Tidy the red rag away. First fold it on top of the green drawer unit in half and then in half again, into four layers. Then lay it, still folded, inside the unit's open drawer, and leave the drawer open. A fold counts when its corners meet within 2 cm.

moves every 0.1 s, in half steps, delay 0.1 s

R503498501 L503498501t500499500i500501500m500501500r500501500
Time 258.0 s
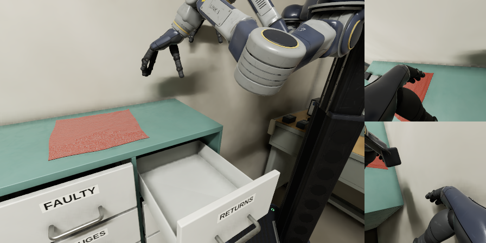C525 R528501453500600500403500524096t515488623i521606624m504606625r487607622l472604602e594507419 L491527410500600500597500476096t515512623i521394624m504394625r487393622l472396602e543507337

L485508489500506500500t500491501i500509501m500509500r500509500l500507504
R503500503 L458522469501512502500t500489501i500513501m500512500r500512500l500509505
L442532454501518502500t500485501i500514501m500512500r500512500l501509504
L438536449501520502500t500487500i500512500m500512500r500512500l501510504
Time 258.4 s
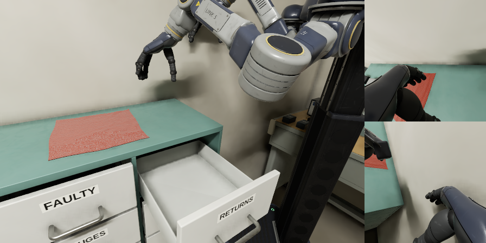C525 R528501454500600500403500524096t515488623i521606624m504606625r487607622l472604602e594507419 L483531404500600500595500468080t515501624i521407625m504405625r488404622l472404607e546511335

L438536451501518502500t500498500i500501500m500501500r500507500l500506502
L437534453501518502500t500489500i500505500m500504500r500508500l500507502e507512497
L437532453499518503500t500496500m500504500r500503500
L438532451499518503500i500504500m500505500r500503500
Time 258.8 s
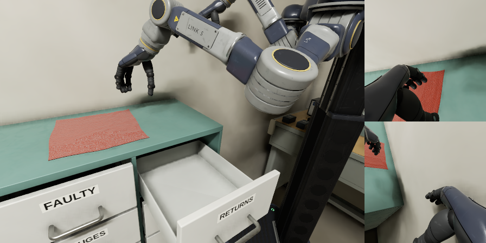C525 R528501454500600500403500524096t515488623i521606624m504606625r487607622l472604602e594507419 L468539393500600500589501455063t515490625i521414626m504411625r488414622l472413609e548515334

L439534453501520502500i500499500m500501500
L439534453501520502500t500488499i500506500m500502500
L455524466499514503500t499500500i500500499m500501500
L482508486t500494500i500504500m500503500
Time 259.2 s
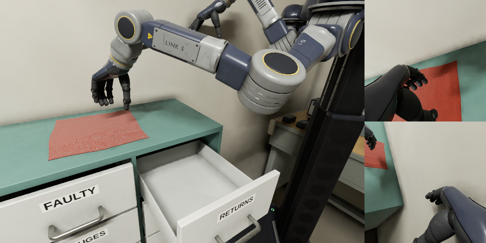C525 R528501453500600500403500524096t515488623i521606624m504606625r487607622l472604602e594507419 L455547383499600501582501443053t515484624i521418626m504414625r488415622l472413609e545516338

Lt500507500i500498500
Lm500501500
hold
Li500499500
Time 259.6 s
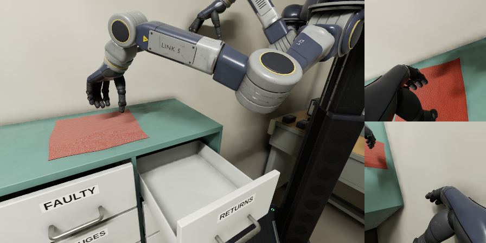C525 R528501454500600500403500524096t515488623i521606624m504606625r487607622l472604602e594507418 L455547383499600500582501443059t515490624i521416626m504416625r488415622l472413609e545516338

hold
L503498503
L506496504
hold
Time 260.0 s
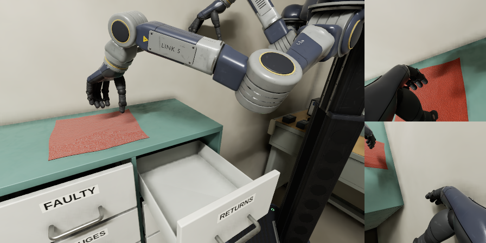C525 R528501453500600500403500524096t515488623i521606624m504606625r487607622l472604602e594507419 L455547383499600500582501443060t515491624i521416626m504416625r488415622l472413609e545516338

hold
hold
L503530503
L505560502e510528503
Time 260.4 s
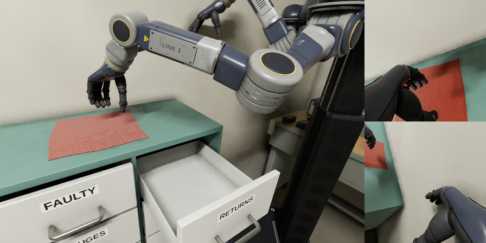C525 R528501454500600500403500524096t515488623i521606624m504606625r487607622l472604602e594507419 L455547383498600500582502443060t515491624i521416626m504416625r488415622l472413609e545516338

L507556502
L504534500
L503522503
L503516503
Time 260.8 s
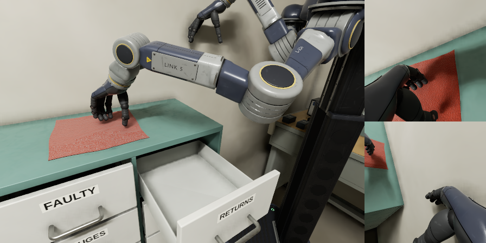C525 R528501453500600500403500524096t515488623i521606624m504606625r487607622l472604602e594507419 L455558383499600500582501443060t515491624i521416626m504416625r488415622l472413609e547522338

L503508503500502500500
L503502501
hold
hold
hold
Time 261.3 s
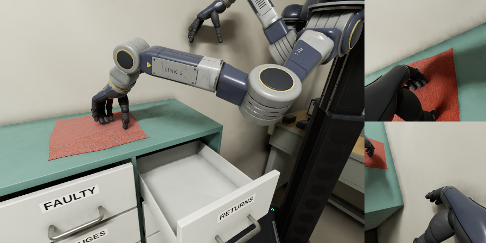C525 R528501453500600500403500524096t515488623i521606624m504606625r487607622l472604602e594507419 L455560383499600501582501443060t515491624i521416626m504416625r488415622l472413609e547523339

hold
L504496500
hold
L503496501
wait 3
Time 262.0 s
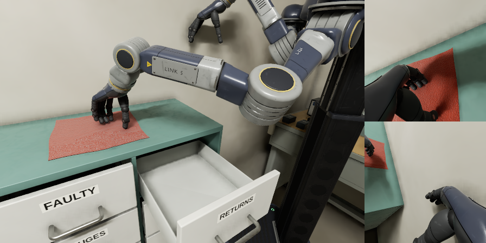C525 R528501453500600500403500524096t515488623i521606624m504606625r487607622l472604602e594507419 L456560383499600501582501443060t515491624i521416626m504416625r488415622l472413609e547523339

L503502503
L503504503
hold
L503500501
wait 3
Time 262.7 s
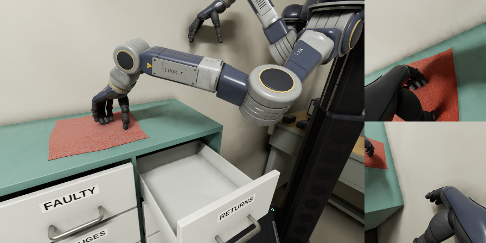C525 R528501454500600500403500524096t515488623i521606624m504606625r487607622l472604602e594507419 L456560383499600501582501443060t515491624i521416626m504416625r488415622l472413609e548523339

Le501520513
Le500534523
Le499534526
Rt500501501i500499501m500498500r500498500l500499501 Le499530526
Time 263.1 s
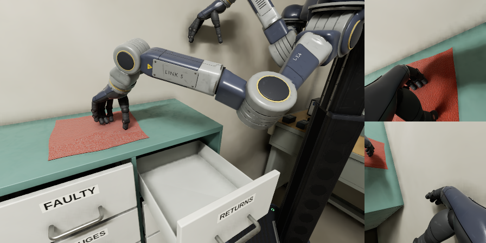C525 R528501453500600500403500524096t515488623i521606624m504606625r487607622l472604602e594507419 L456560383499600501582501443060t515491624i521416626m504416625r488415622l472413609e548527341

R500506494500490500500t500510501i500490501m500490500r500490500l500493504e510494494 L521500511t500500501
R494518485500474500500t500511501i500488501m500488500r500488500l500492504e523488487 L544502524
R494526479498466501500t500515501i500487500m500488500r500488500l501492504e518488491 L558502529
R493526475499464503500t500513500i500488500m500488500r500488500l501491504e509500496 L561504530e531542503
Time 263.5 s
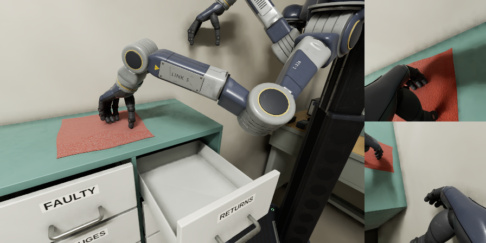C525 R527504451500600500401500511083t515498624i521595625m504596625r487596622l472597606e596505417 L461560386499600500582501443060t514491625i521416626m504416625r488415622l472413609e550533343

R491526478501464502500t500513500i500488500m500488500r500488500l500493503e502506499 L560504533t502500500e531552518
R490528478500466500500t500513500i500487500m500488500r500488500l500490502e498504501 L560504533e530544516
R490528478500466500500t500510500i500490500m500488500r500489500l500487501 L560504533t503500500
R491526478498464501500t500506500i500498500m500499500r500495500l500491500 L560504533
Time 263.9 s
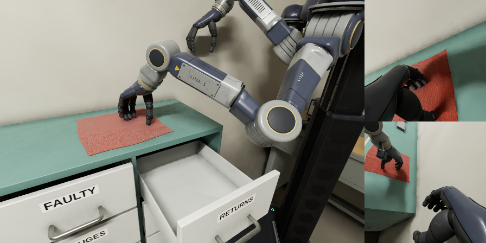C525 R524511445500600500402500481049t515515624i521578625m504580625r488580622l473584610e597506417 L475560394498600500582501443060t514490625i521416626m504416625r488415622l472413609e558543345

R491526478498464501500t500498500i500499500m500499500r500499500l500497500 L560504533t503501500
R491526478500466500500t500499500i500499500m500499500r500498500l500498500 L562504532t503501500
R491526478500466500500t501513498i500491499m500493499 L560504535t503501500
R490526478498466501500t500503500i500498500m500496500e491500504 L560504533
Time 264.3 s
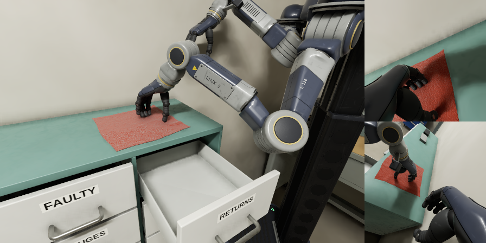C525 R522517439500600500410500456044t515517624i521575625m504577625r488577622l472578610e595507418 L487560400498600500582501443060t515491624i521416626m504416625r488415622l472413609e563549347

R490528478498466501500t500510499i500495500m500497500e491498504 L560504533
R491526478498464501500t499495501i500503501m500500501 L560504535
R491526478501464502500i500502500 L544488524t503500500
R490526478501466502500m500501500 L521468511t502499500i500501500m500502500r500502500l500501500e486486492
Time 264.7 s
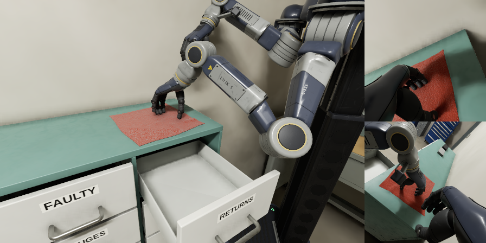C525 R519523434500600500426500433039t515520624i521574626m504575626r488576622l472578610e593507419 L498560406499600500582501443060t517491624i521416626m504416625r488415622l472413609e567552348

R490526478498466501500 L492456495500506500500t499495500i500505500m500505500r500505500l500504500
R491526478498464501500 L468460482500516500500t498495500m500505500l500504500
R491528478500466500500 L449472473502526499500t498495500i500505500m500505500r500505500l500504500
R491526478500466500500 L435484465500532500500t499496500i500505500m500505500r500505500l500504500
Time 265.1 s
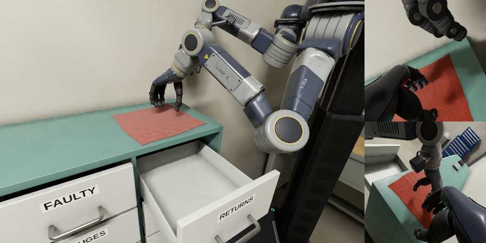C525 R517528430500600500443500418042t515518625i521575625m504576625r488576622l472578610e590508421 L493552404499600500577501436052t516487624i521420626m504420625r488419622l473417609e562547346

R492526479498466501500e479498512 L431490460500534500500t500496500l500504500
R492526479498464501500 L431490460500534500500t500499500i500501500m500501500
R491526478500464500500 L431490460501532502500t501486498i500508499m500504499l500502500
R491526478500466500500 L432490462501532502500t499500500i500501500m500501500
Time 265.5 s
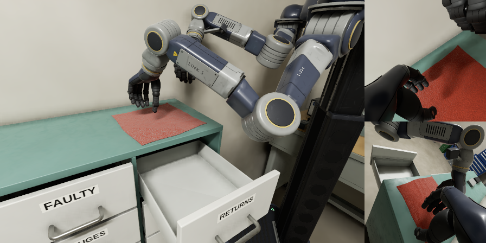C525 R514535424500600500471500404042t515518625i521575625m504576625r488576622l472578610e584509425 L476550393500600501556501417042t515482624i521425625m504424625r488424622l472422609e551534344

R491526478498466501500 L454494475498522501500t499500500
R492526479498466501500 L482496492498510501500
R494526479500466500500 L500498500t500502500m500499500
R493524477500464500500
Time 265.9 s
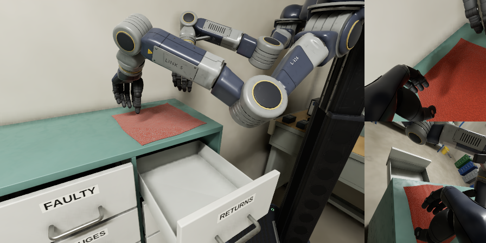C525 R511541418500600500497500400042t515518625i521575625m504576625r488576622l472578610e579510429 L469549390500600500546500411041t515482624i521425626m504425625r488424622l472422609e546529345

R491526478498464501500
R490526478499466503500e469490525
R490526478499466503500
R491524478498466501500
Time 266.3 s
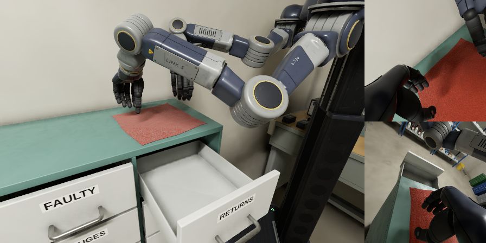C525 R509547413500600500520500402042t515518625i521575625m504576625r488576622l472578610e574509433 L469549390500600500547500412042t515482624i521425626m504425625r488424622l472422609e546529345

R497518486500476500500
hold
R503498501
hold
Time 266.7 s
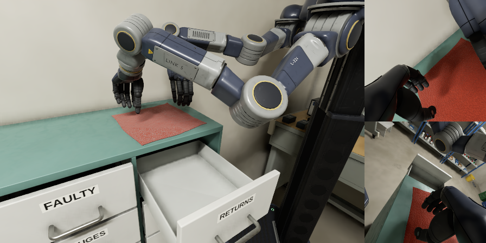C525 R507550411500600500534500406042t515518625i521575625m504576625r488576622l472578610e570508437 L469549390500600500547500412042t515482624i521425626m504425625r488424622l472422609e546529345

R503500501498500501500
R494512502496492506500 L499512487501490502500
R484530504492480514500 L496532472501480502500
R484540502491478516500 L497542469500478500500
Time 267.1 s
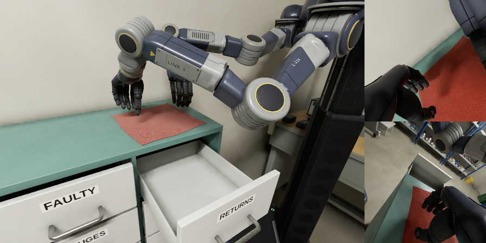C525 R506552411497600497538499408042t515518625i521575625m504576625r488576622l472578610e569508438 L469552388499600501551501414042t515482624i521425626m504425625r488424622l472422609e547530345

R488540502492484512500 L500540477500482500500e518516491
R494530502496490506500 L501532487500490500500e513510495
R501524504499496503500 L503524497
R505514502 L503514501
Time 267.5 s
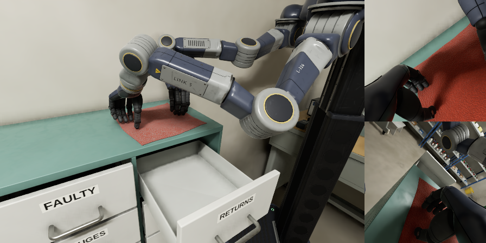C525 R503560410491599492548498413042t515518625i521575625m504576625r488576622l472578610e567511442 L468560383500600501560501420042t515482624i521425626m504425625r488424622l472422609e552535343

hold
R503506501
R501506502500500500500t502500500
Rt502502500i500499500m500498500r500498500 Lt501499501i500502500m500502500r500502500l500501500
R503504501t501505500i500495500m500495500r500495500l500497500 Lt501495500i500505500m500505500r500505500l500504500
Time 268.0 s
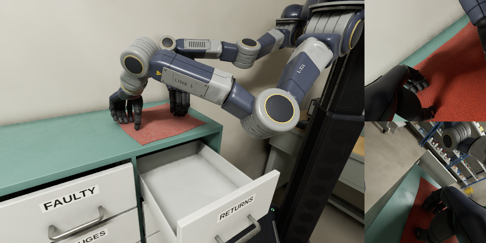C525 R503560411490599493548499412042t514519624i521575625m504575625r488576622l472578610e567512442 L468560383499600501560501420042t514482624i521425626m504425625r488424622l472422609e552535343

Rm500495500r500495500 L503502501i500506500
R503502501m500495500r500495500l500497500 Lt500495500i500506500m500505500r500505500l500504500
Rt501505500i500495500m500495500r500495500l500497500 Lt500496500i500506500m500505500r500505500l500504500
Rm500495500r500495500l500496500 Lt500496500i500506500m500505500r500505500l500505500
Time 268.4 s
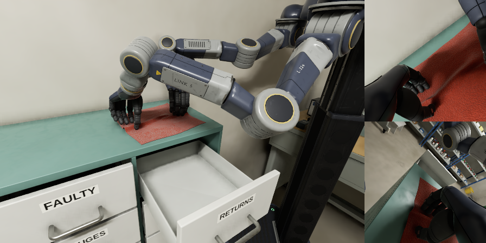C525 R503560411490599493548498412033t514522624i521570625m504569625r488569622l472574610e567512442 L468560383499600501560501420031t515477624i521432626m504431625r488430622l472427609e552535343

Rt501505500i500495500m500495500r500495500 Lt500496500i500506500m500505500r500505500l500505500
Rt501505500i500495500m500495500r500495500l500496500 Lt500496500i500506500m500505500r500505500l500505500
Rt501505500i500495500m500495500r500495500l500495500 Lt500496500i500506500m500505500r500505500l500505500
Rt501505500i500495500m500495500r500495500l500495500 Lt500495500i500506500m500505500r500505500l500506500
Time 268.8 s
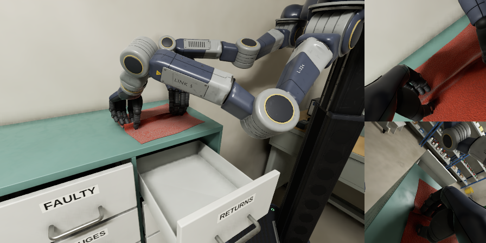C525 R503560411490599492548498412022t515526625i521564625m504563626r488563622l472569610e567512442 L468560383499600501560501420020t515474624i521440626m504437625r488437622l472434609e552535343

Rt500505500i500495500m500495500r500495500l500494500 Lt500495500i500506500m500505500r500505500l500506500
Rt500505500i500495500m500495500r500495500l500494500 Lt500495500i500506500m500505500r500505500l500506500
Rt500505500i500495500m500494500r500494500l500494500 Lt500495500i500506500m500505500r500505500l500506500
Rt501506500i500494500m500494500r500494500l500494500 Lt500495500i500506499m500505500r500505500l500506500
